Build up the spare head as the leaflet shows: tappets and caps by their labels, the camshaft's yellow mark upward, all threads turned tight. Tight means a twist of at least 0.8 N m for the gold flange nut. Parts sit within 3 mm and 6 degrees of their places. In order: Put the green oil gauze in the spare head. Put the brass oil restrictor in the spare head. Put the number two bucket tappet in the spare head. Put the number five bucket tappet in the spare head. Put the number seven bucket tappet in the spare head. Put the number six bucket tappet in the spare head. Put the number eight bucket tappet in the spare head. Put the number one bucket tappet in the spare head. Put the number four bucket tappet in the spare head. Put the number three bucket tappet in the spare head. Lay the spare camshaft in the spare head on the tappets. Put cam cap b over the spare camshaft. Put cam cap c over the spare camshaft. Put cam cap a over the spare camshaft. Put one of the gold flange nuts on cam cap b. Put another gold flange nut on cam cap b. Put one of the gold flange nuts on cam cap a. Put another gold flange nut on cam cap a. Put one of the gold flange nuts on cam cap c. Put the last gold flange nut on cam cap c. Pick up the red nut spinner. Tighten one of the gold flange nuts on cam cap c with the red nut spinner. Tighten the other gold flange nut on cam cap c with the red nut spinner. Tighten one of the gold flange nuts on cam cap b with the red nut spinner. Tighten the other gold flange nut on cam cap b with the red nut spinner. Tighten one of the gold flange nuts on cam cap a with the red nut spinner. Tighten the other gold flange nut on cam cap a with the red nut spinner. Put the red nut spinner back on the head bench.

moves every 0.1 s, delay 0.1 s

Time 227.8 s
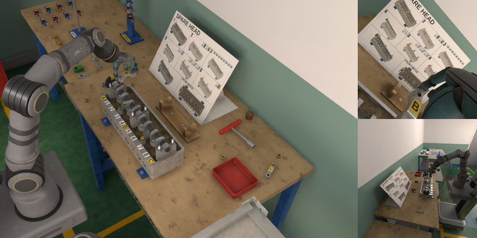C545 R456710518500600500586500550044t513501605i513578606m505538553e405656432

R531529446
R526539456500498500500
R517541470
R510537483499498500500
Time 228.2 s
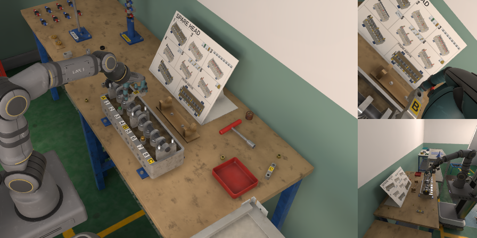C545 R465720500499600500585500553044t513501605i513578606m505538553e394654427

R504524493
R501513498
R500504500500500500500
hold
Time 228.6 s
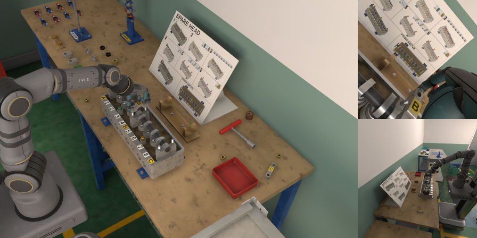C545 R466727498500600500584500554044t513501605i513578606m505538553e396654427

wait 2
R501501499
R500503498
R500505498
R500506498
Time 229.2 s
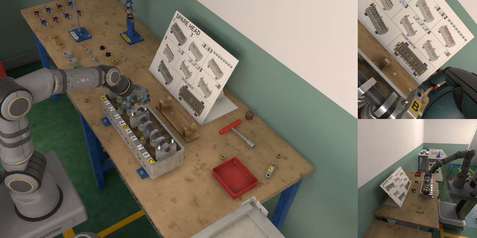C545 R466727498499600500584501554044t513501605i513578606m505538553e396654427

R500506499
R500507499
R501507500
R501507500
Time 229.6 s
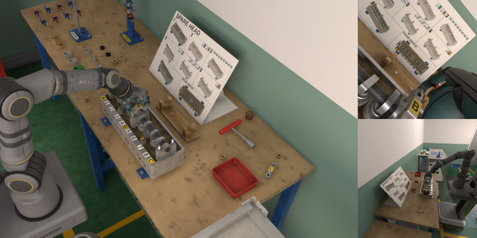C545 R466729498500600500584500554044t513502605i513578606m505538553e397654427

R501507500
R500506500
R500506500
R500506499
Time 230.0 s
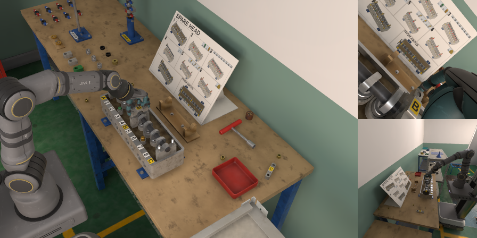C545 R466731498499600500584501554044t513502605i513578606m505538553e398654427

R501507499
R501507500
R501506500
hold
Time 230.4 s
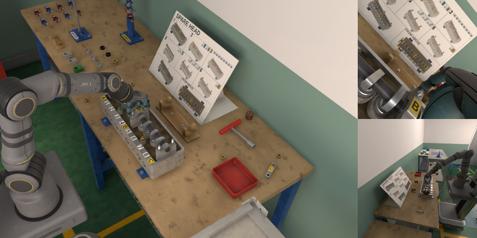C545 R466734498499600500584501554044t513502605i513578606m505538553e399654427

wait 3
Rt500510501i500491501
Rt501500500i500499500
Rt500499500i500501500
Rt500499500i500502500
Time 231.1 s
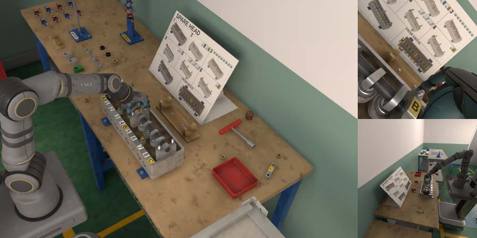C545 R466734498499600500584500554046t513500605i513579606m505538553e400654427

Rt500498500i500502500
Rt500498500i500502500
Rt500492499i500507499m500499503
Rt500492499m500500505
Rm500500505
Rm500500505
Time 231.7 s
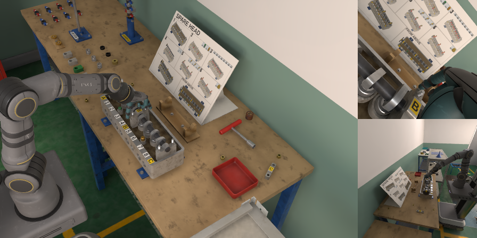C545 R466734498499600500584500554059t513491604i513588604m505537557e400654427

Rm500500504
Rm500499504
Rm500500502
hold
hold
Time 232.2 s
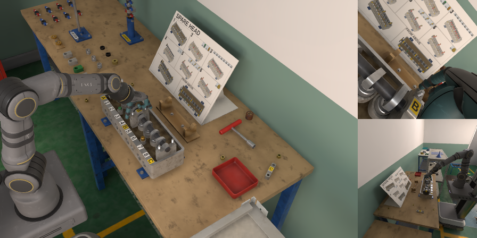C545 R466734498499600500584500554060t513490603i513588604m505537562e400654427

hold
R500495500
R500488500
R505477498500498500500
R513466496499496500500
R528465491499493499500
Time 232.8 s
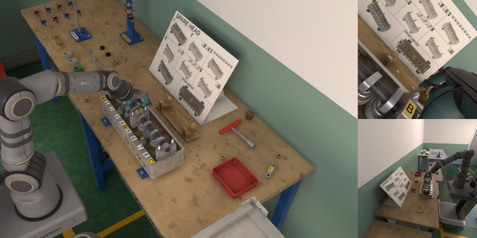C545 R466730498500600500584500554060t513490603i513588604m505537562e398654427

R544473487498492499500
R557488483498491499500
R564501481498490498500
R567511480499490498500
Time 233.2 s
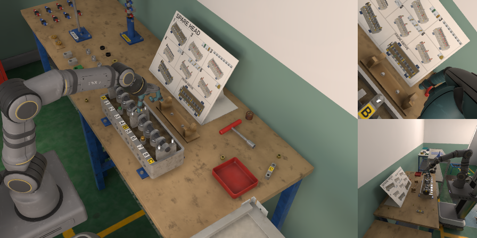C545 R482723493501600497578501563060t513490603i513588604m505537562e406655426

R566517480499490498500e557521488
R566522480499490498500
R565525480499490498500
R563528481499490497500
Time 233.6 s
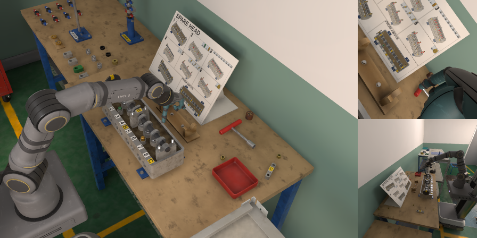C545 R500727487502600496571501570060t513490603i513588604m505537562e419660423

R562530481499490497500
R560532482499490497500
R558534482499491498500
R550533484499492498500
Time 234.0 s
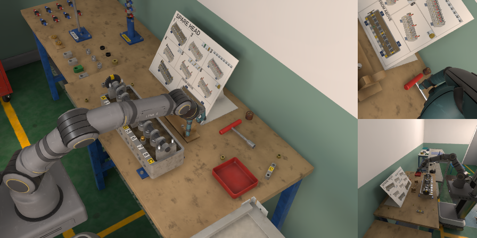C545 R522738480505600495562500578060t513490603i513588604m505537562e440676419

R539530487499493498500
R525522492499495498500
R514513496
R506506498
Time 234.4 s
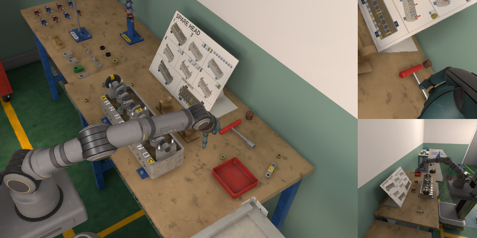C545 R531746477507600495557500582060t513490603i513588604m505537562e447686420

hold
hold
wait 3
R499499501
R499498501
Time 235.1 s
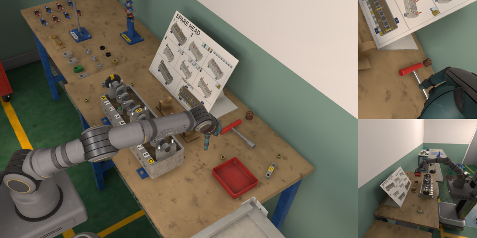C545 R532747476508600494557500582060t513490603i513588604m505537562e448688420

hold
hold
hold
hold
B505494500
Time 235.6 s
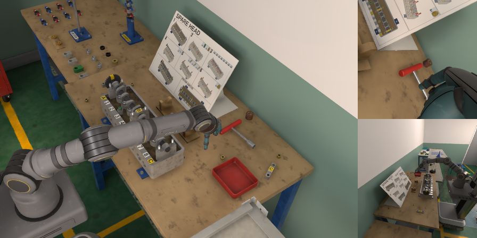C545 R532746477508600494557500582060t513490603i513588604m505537562e447687420

B513483501
B522471501
B529461501
B534455501
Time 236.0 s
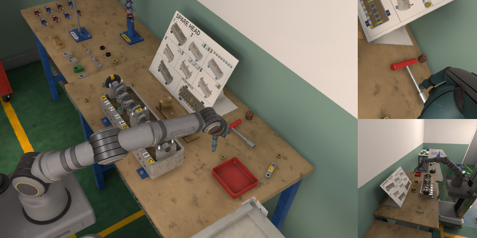C545 R541746473508600494557500582060t513490603i513588604m505537562e455687417

B537451502
B537452502
B534455501
B528463501
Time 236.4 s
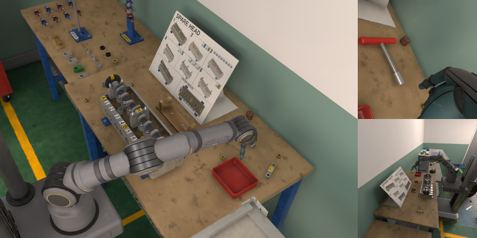C545 R565746465507600495556500583060t513490603i513588604m505537562e477687409

B521473501
B512485501
hold
hold
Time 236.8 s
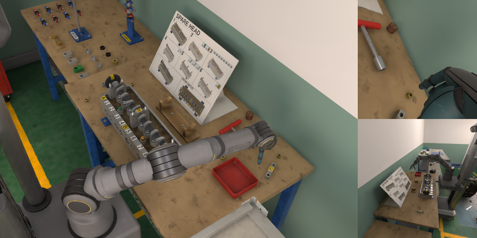C545 R576747461507600495556500583060t513490603i513588604m505537562e492687404

hold
hold
hold
R500493500
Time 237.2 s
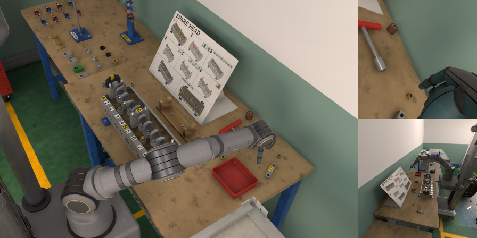C545 R576746462508600495556500583060t513490603i513588604m505537562e492687404

R501489500
R507497497500499500500
R514512495500498500500
R520528492500497499500
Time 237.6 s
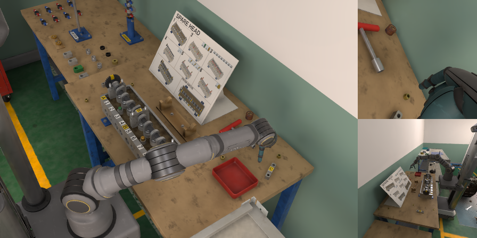C545 R577745461508600495556500583060t513490603i513588604m505537562e492689405

R522537492500497499500
R517537493500497499500
R511531495
R506519497
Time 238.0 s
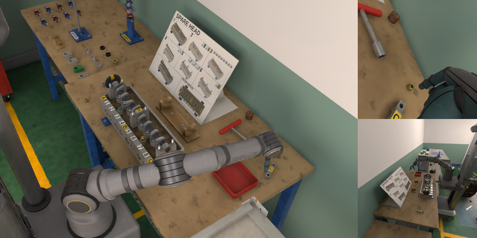C545 R583755459508600495553500585060t513490603i513588604m505537562e496697406

R503510499
hold
R500501500
hold
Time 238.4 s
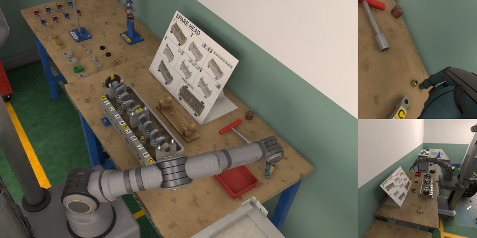C545 R584759458509600495552500585060t513490603i513588604m505537562e497701407

hold
R500508499t500502500i500496501
R500516498t500504501
R501522498499500500500
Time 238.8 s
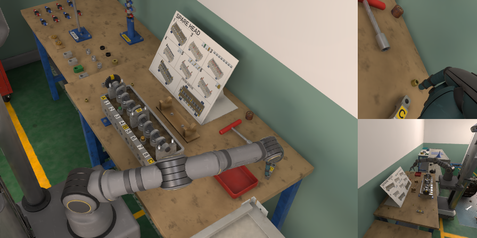C545 R584760458509599495553500585058t513491604i513586605m505537562e497701406

R501521498t500503501
R501515499
hold
R500503500
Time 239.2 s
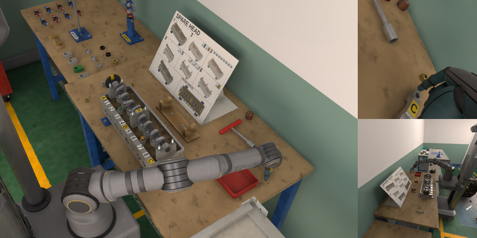C545 R584766458509599494553501585053t513495605i513584605m505537562e498703407

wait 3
Rt500502500i500496500
Rt500504500i500494500
hold
Rt500503500i500495500
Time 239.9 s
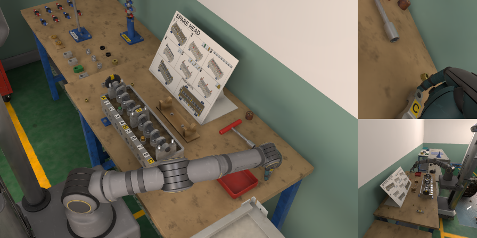C545 R584767458509599494553501585048t513498605i513579605m505537562e498704407

Rt499500500i500498500
Rt500504501i500494501m500500499
Rt500510501i500490501m500500497
hold
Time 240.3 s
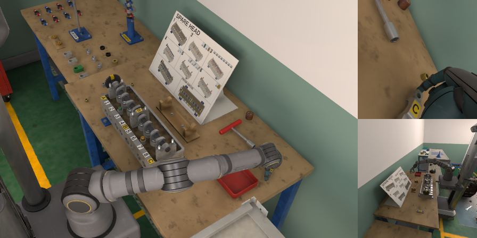C545 R584767458509599494553501585047t513498605i513577605m505537562e498704407

Rt500510501m500500497
Rm500500497
hold
Rm500500497
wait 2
Rt500515501i501485500m500500498
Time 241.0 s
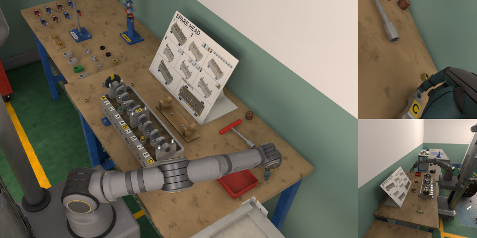C545 R584767458509599494553501585045t513499605i513577605m505537555e498704407

Rt500520500i501481499
R500499499i501480499m500501498
R500497499t501520500
R500490499
R499481498500502500500
R493467492500506500500
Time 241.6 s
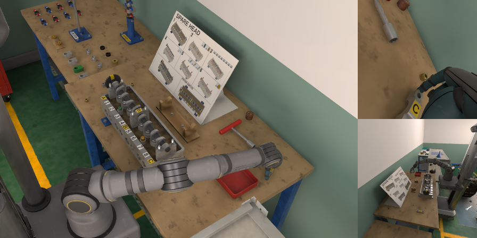C545 R584765458509599494553501585045t513500605i513576605m505538553e498703406

R487455483500510499500
R479447472500513500500
R473446463500515500500
R469447458500516501500
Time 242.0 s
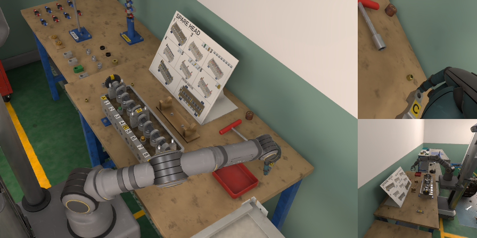C545 R580752452509599493561500579045t513500605i513576605m505538553e494691402

R466449456500517501500
R466451455500517501500
R466454456500516501500
R471461461499514501500
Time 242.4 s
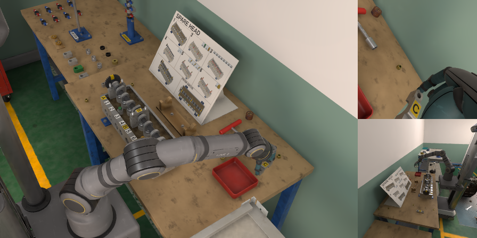C545 R568734437507599492576499565045t513500605i513576605m505538553e475669395

R477470469499511501500
R486482481
R493491491
hold
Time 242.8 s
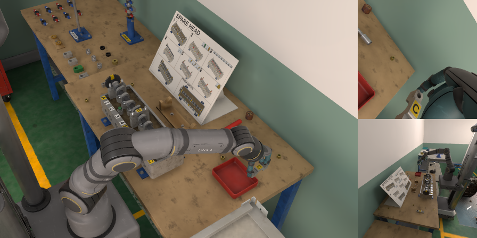C545 R562727430506599491582500558045t513500605i513576605m505538553e466662394

hold
R500499500
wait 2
B499506500
B498516500
